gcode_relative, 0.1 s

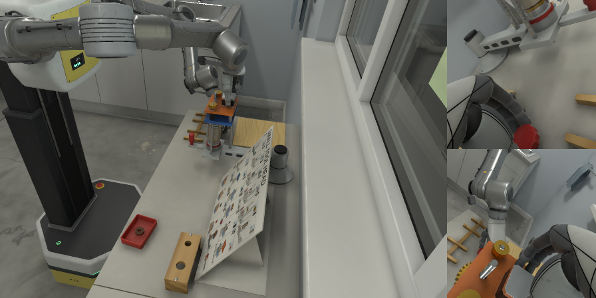R 642 -3 295, 1 0 -100, 1 100 0, 54, tips 13 15 134, 26 85 136, 7 85 136, -11 45 64. L 576 191 25, 0 0 -100, -76 65 0, 29, tips 15 -27 134, 26 -72 135, 6 -72 135, -11 -46 60. Base. Camera 779 -954 816, -12 78 -61, 98 19 5

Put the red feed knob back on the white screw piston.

T1 G91 G1 X0.0 Y0.0 Z0.0 A0.0 B0.0 C0.0 S57.7
T1 M100 (ring) -0.1 -0.3 1.5
T2 G91 G1 X0.0 Y0.0 Z0.0 A0.0 B0.0 C0.0 S14.2
